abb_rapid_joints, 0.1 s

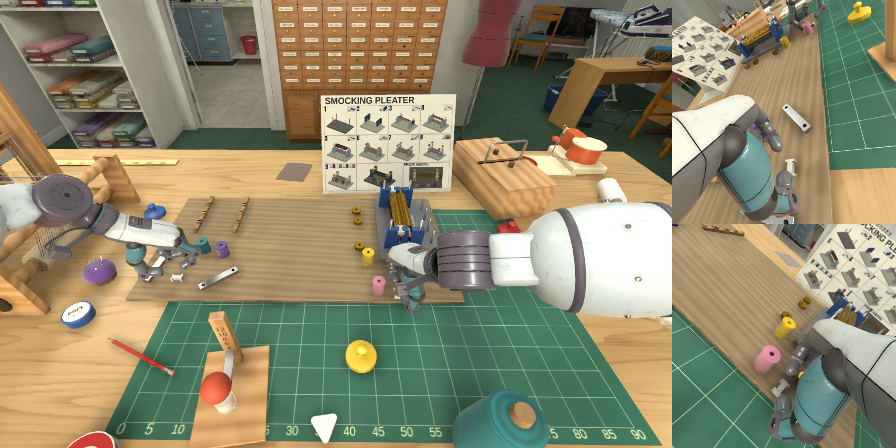R joints 109 55 -112 127 35 -58 77, 603 -145 21, 0 0 -100, 97 25 0, 18, tips 24 31 133, 25 85 135, 8 54 93. L joints 116 72 -115 100 120 -43 -56, 649 378 38, 0 0 -100, -42 91 0, 18, tips 24 -31 133, 25 -85 136, 9 -54 93. Torso joints 490. Base. Head 0 41. Camera 193 0 584, 75 0 -66, 0 -100 0
T_ROB_R: MoveAbsJ [108.9,55.5,-111.9,127.3,35.2,-58.1,77.0], vmax, fine, tool0;
T_ROB_R: g_MoveTo 18.4;
T_ROB_R: Set_thumb [24.1,31.0,133.3];
T_ROB_R: Set_index [25.4,85.3,134.8];
T_ROB_R: Set_middle [8.4,54.3,92.9];
T_ROB_L: MoveAbsJ [116.0,71.5,-114.7,99.6,119.8,-43.4,-55.7], vmax, fine, tool0;
T_ROB_L: g_MoveTo 17.6;
T_ROB_L: Set_thumb [24.1,-31.4,132.8];
T_ROB_L: Set_index [25.4,-84.9,135.5];
T_ROB_L: Set_middle [8.6,-53.9,92.5];
Set_torso [490.4];
Set_base [0.0,0.0,0.0];
Set_head [0.0,41.4];

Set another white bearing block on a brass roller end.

T_ROB_R: MoveAbsJ [107.6,55.4,-112.0,126.5,34.0,-56.8,76.8], vmax, fine, tool0;
T_ROB_R: g_MoveTo 17.9;
T_ROB_R: Set_thumb [24.1,31.5,132.9];
T_ROB_R: Set_index [25.5,85.4,134.7];
T_ROB_R: Set_middle [9.1,54.2,92.7];
T_ROB_L: g_MoveTo 17.7;
T_ROB_L: Set_thumb [24.2,-30.9,132.3];
T_ROB_L: Set_index [25.4,-84.8,135.6];
T_ROB_L: Set_middle [8.6,-53.9,92.3];
Set_head [0.0,41.5];
